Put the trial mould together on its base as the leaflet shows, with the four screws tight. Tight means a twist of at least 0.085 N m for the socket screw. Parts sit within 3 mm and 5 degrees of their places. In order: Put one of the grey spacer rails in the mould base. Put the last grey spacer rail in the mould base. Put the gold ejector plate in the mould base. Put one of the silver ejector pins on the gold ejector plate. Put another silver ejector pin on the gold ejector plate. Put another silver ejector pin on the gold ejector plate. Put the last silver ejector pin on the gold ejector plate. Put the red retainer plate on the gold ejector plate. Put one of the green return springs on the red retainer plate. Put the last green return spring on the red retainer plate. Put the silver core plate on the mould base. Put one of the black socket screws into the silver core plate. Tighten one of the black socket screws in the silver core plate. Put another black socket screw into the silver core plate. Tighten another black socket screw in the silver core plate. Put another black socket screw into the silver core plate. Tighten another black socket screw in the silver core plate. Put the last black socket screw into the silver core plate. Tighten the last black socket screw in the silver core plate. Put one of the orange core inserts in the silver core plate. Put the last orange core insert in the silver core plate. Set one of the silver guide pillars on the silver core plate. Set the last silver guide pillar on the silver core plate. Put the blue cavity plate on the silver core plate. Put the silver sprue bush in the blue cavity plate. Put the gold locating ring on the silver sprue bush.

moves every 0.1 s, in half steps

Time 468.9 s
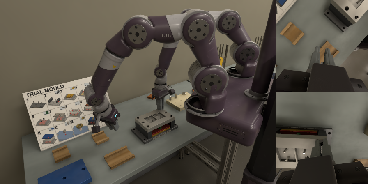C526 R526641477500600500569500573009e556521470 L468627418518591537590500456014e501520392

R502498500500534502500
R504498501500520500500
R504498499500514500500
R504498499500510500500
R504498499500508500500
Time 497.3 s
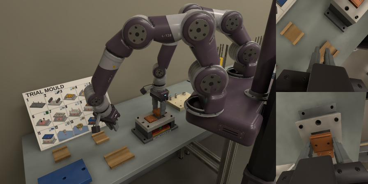C526 R522635460500600499553500415054e555516459 L468627418518591537590500456014e501520392

R502510498
R502506498
R502504500
R502504500
hold
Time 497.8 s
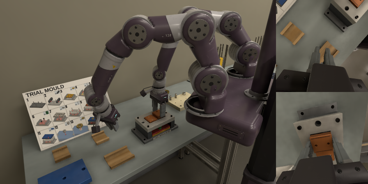C526 R522638460500600499553500415054e554518459 L468627418518591537590500456014e501520392

hold
hold
R504498501
R504502501
R504504501
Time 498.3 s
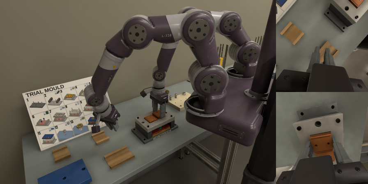C526 R522638460500600499553500415054e554518459 L468627418518591537590500456014e501520392

R504508501
R504510501
R504504501
R504502501
R504504501
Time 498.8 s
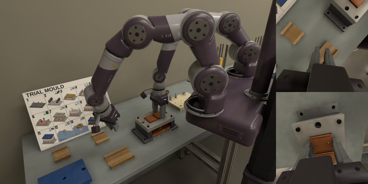C526 R522641460499600500553500415054e553520459 L468627418518591537590500456014e501520392

hold
hold
R504498501
R504498501500500500515
R504496501500500500509
hold
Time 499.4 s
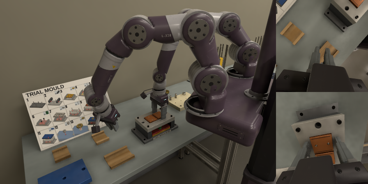C526 R522640460500600500553500415063e553520459 L468627418518591537590500456014e501520392

hold
hold
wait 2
R502488498
R506478501
R511470518500488500500
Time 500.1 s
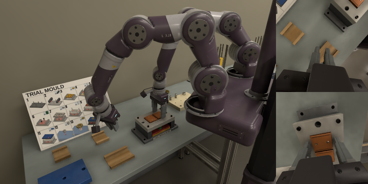C526 R522638460500600500553500415063e554518459 L468627418518591537590500456014e501520392

R520468538500476500463
R528476560500470500500
R535488577500470500500
R538498586500470500500
R539504588500470500500
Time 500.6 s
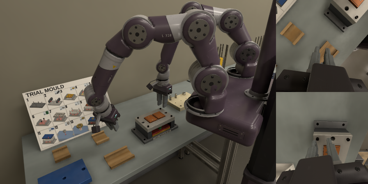C526 R529634476499600499573500431026e559513470 L468627418518591537590500456014e501520392

R538506586502470498500
R537506588502468498500
R535506587502468500500
R537506590502470500500
R537506588502470500500
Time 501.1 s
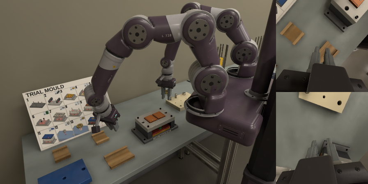C526 R538636499499600499589500454026e564515485 L468627418518591537590500456014e501520392

R538508586502470498500
R536514585502470498500
R534520585502470500500
R531524577502470500500
R526526561502472500500
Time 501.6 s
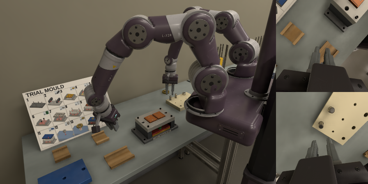C526 R546639519500600499598500478026e570520500 L468627418518591537590500456014e501520392

R519520542502482498500
R514514527
hold
hold
R500498500
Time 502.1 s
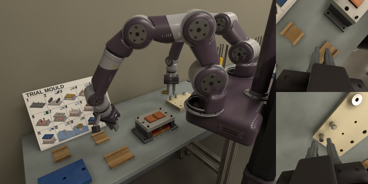C526 R549643527500600500599500489026e572524504 L468627418518591537590500456014e501520392

hold
R502502500
R502514500
R500528502500500502500
R500536502
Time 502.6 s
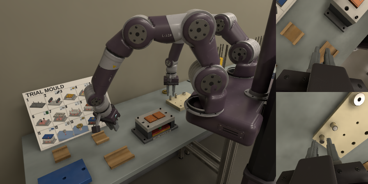C526 R549646528500600500599500489026e571527505 L468627418518591537590500456014e501520392

R502534502
R502520500
hold
hold
hold
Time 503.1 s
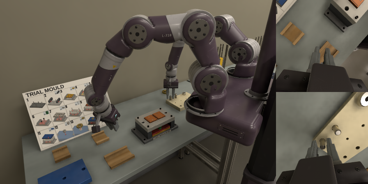C526 R549651528500600500599500488026e570531506 L468627418518591537590500456014e501520392

hold
R504498501
R504498501500500500483
hold
hold
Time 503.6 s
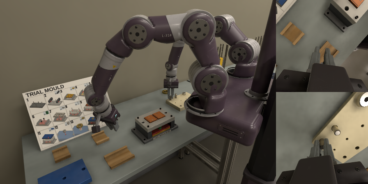C526 R549651528500600500599500488013e570531506 L468627418518591537590500456014e501520392

hold
hold
R502500498500500500496
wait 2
R502492498
R502484500
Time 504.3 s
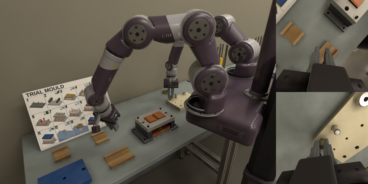C526 R549650528500600500599500488013e570530506 L468627418518591537590500456014e501520392

R502468500
R501456496500498500500
R493444481500492500500
R487440461500486500500
R477444447500484500500
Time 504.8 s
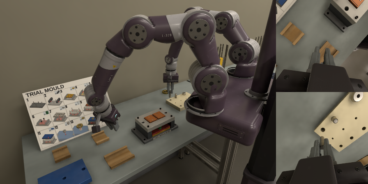C526 R547638523500600501600500495013e571520501 L468627418518591537590500456014e501520392

R470454438498482500500
R466466429498482500500
R461478422498484500500
R458484417498484500500
R456484417498482500500
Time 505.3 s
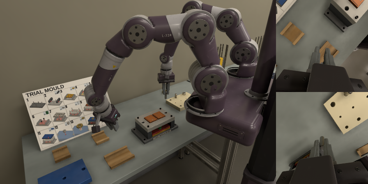C526 R537631503501600500599499511013e566513487 L468627418518591537590500456014e501520392

R457482419500482502500
R457482419500482502500
R457482419498482502500
R455482421498482500500
R455486423498482500500
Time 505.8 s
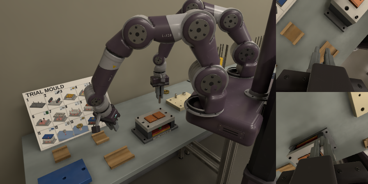C526 R524626483500600501596499527013e561510473 L468627418518591537590500456014e501520392

R457492423498482500500
R455498421498484502500
R451502418500484502500
R451506418500482502500
R451504420498482502500
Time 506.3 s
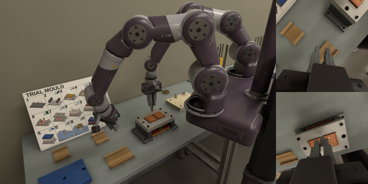C526 R512627462500600501591499541013e555514460 L468627418518591537590500456014e501520392

R455504423498482502500
R459506430498482502500
R465508445500482502500
R468510460500484502500
R476508475
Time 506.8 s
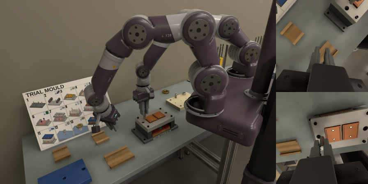C526 R502629448500600500584500554013e550520451 L468627418518591537590500456014e501520392

R486506485
hold
hold
hold
R502508500500498500500
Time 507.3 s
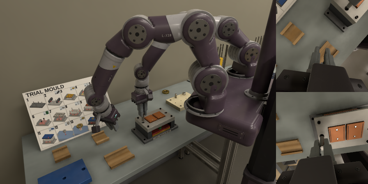C526 R500630446500600500584500555013e549522450 L468627418518591537590500456014e501520392

R500516500
R500516502
R502510502
R504506501
R504508501
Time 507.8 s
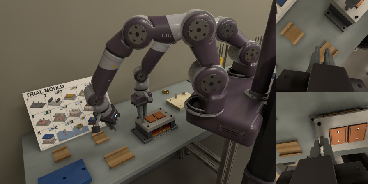C526 R500633446500600500583500555013e548525450 L468627418518591537590500456014e501520392

R502508502500500500500
hold
hold
R502498500
R502500500
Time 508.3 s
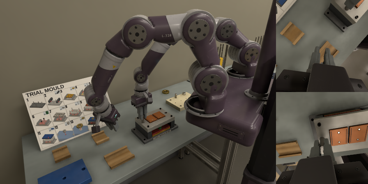C526 R500634446500600500583500555013e547526450 L468627418518591537590500456014e501520392

R502510500
R502518498
R502516500
R502510500
R502506500
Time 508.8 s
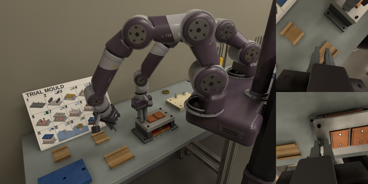C526 R500638446500600500583500555013e546529450 L468627418518591537590500456014e501520392

R502506500
hold
hold
R502506500500500500515
R502504498500500500509
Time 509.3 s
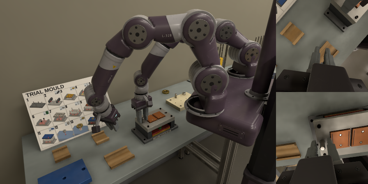C526 R500639446501600500583500555027e546529450 L468627418518591537590500456014e501520392

R502498498
hold
R506494501
hold
hold
hold
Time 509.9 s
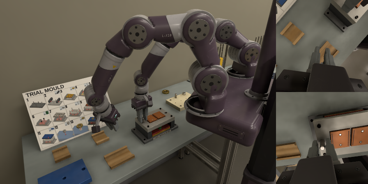C526 R500638446500600500583500555022e546529450 L468627418518591537590500456014e501520392

R502492500
R504484501
R506470501
R509462506500500500504
R518462525
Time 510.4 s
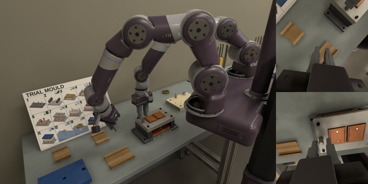C526 R500633447500600500583500555024e548525450 L468627418518591537590500456014e501520392

R530470548
R545486565
R552498572
R554504576
R552506576502500500500
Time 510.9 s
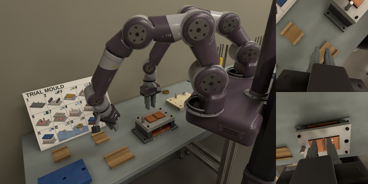C526 R512630465500600499583501555026e553517460 L468627418518591537590500456014e501520392

R552506572
R556506573
R556506573
R556506575
R556506575
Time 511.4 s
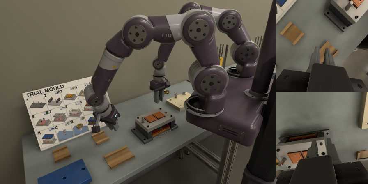C526 R526632484499600500583501555026e559514473 L468627418518591537590500456014e501520392

R556508575
R556508575
R556506577
R554506576
R554508576
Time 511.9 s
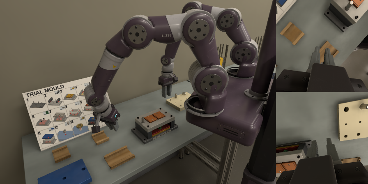C526 R540634504500600500583501555026e566514486 L468627418518591537590500456014e501520392

R556508577
R554506576
R554506576
R554510576
R549522569
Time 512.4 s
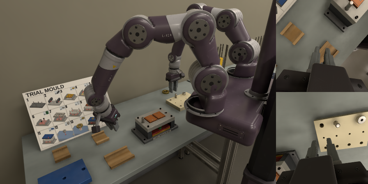C526 R553636524499600499583501555026e574516500 L468627418518591537590500456014e501520392

R540530560
R532530548
R524522539
R516514525
R509508516
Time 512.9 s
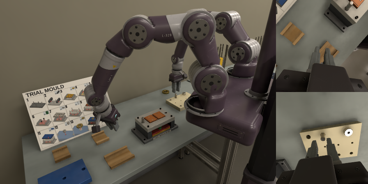C526 R560643534500600500583500555026e579523508 L468627418518591537590500456014e501520392

R507504507
hold
hold
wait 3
R500498498
hold
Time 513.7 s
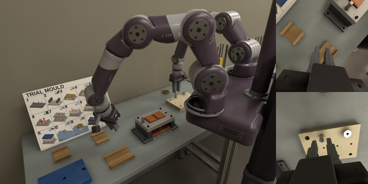C526 R560643535500600500583500555026e579524509 L468627418518591537590500456014e501520392

hold
hold
R502514498
R502530498
R502538498
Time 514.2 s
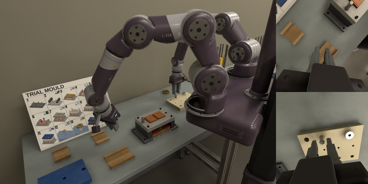C526 R560646534500600500583500555026e578526510 L468627418518591537590500456014e501520392

R502534498
R504520499500502500500
hold
R502498498500500500500
hold
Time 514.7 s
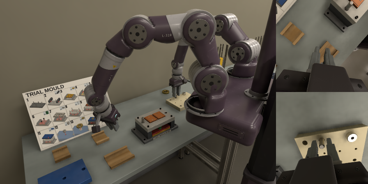C526 R560651534500600500584500555026e577530511 L468627418518591537590500456014e501520392

hold
R500500498
R500500498500500500483
hold
hold
hold
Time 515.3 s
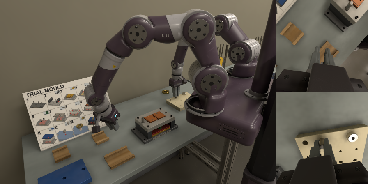C526 R560651534500600500583500555013e577530511 L468627418518591537590500456014e501520392

hold
R500498500500500500496
R500498500500500500504
hold
R502498498500500502500
hold
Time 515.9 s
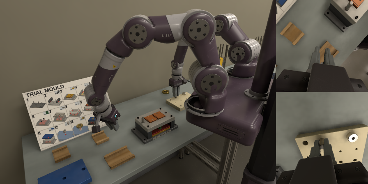C526 R560651534501600500583500555013e577530511 L468627418518591537590500456014e501520392

hold
hold
R502490498
R500480498
R499462496
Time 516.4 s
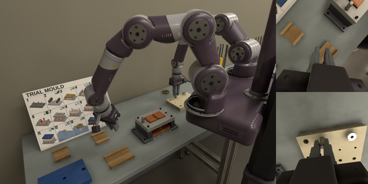C526 R560649534500600500584500555013e577529511 L468627418518591537590500456014e501520392

R495448491
R487436469
R481434448
R476448431
R471466420
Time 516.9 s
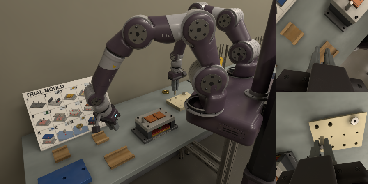C526 R555634523500600500584500555013e577515501 L468627418518591537590500456014e501520392

R468476415
R469480413
R469482411
R469482411
R470482416
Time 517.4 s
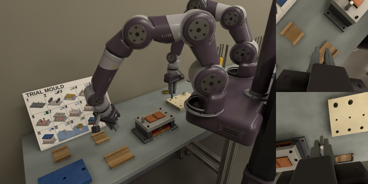C526 R546629500500600500584500555013e571509486 L468627418518591537590500456014e501520392

R472484418
R472490416
R475498410
R475502410
R473504412
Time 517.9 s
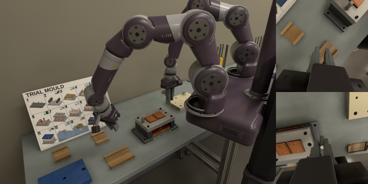C526 R539628477500600500584499555013e566507471 L468627418518591537590500456014e501520392

R472506426
R471508444
R478508464
R485508481
R494504491
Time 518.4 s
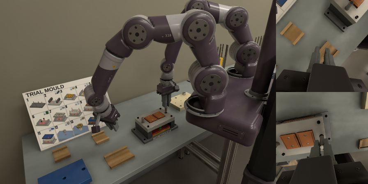C526 R533631467500600500584500555013e562510463 L468627418518591537590500456014e501520392

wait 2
R502498500
hold
R504504501
R506510503
R504510503
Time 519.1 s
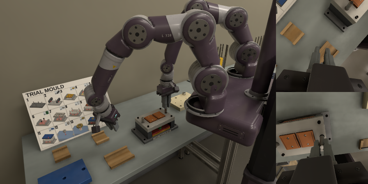C526 R533632466500600500584500555013e561511463 L468627418518591537590500456014e501520392

R502508500
R504508501
R504508501
R504506501
hold
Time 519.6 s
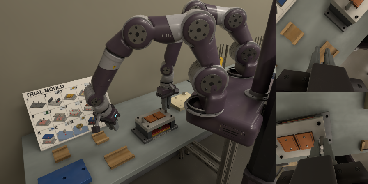C526 R533634467500600499584500555013e560513463 L468627418518591537590500456014e501520392

hold
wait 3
R506498501
hold
hold
R506508501502498500500
